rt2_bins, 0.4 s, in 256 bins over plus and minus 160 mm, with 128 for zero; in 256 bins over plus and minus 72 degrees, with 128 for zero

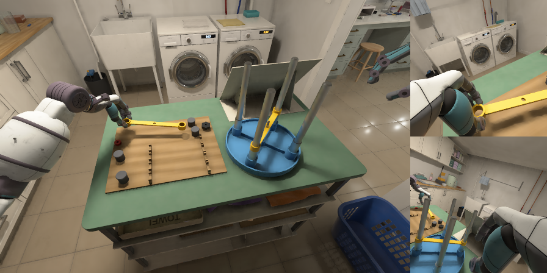R 698 -434 352, 11 38 -92, 75 57 33, 41, tips 21 27 153, 30 88 155, 6 89 154. L 768 410 91, 7 -28 -96, -98 -19 -1, 25, tips 21 -38 152, 31 -84 155, 5 -83 153. Base. Head 6 46. Camera 199 8 618, 69 7 -72, 10 -99 0

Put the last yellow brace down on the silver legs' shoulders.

0 128 128 128 128 128 128 168 128 128 128 128 128 128 128 128 128 128 128 146 128 128 128 232 127 132 130 128 125 129 128 126 129 128 128 128 128 128
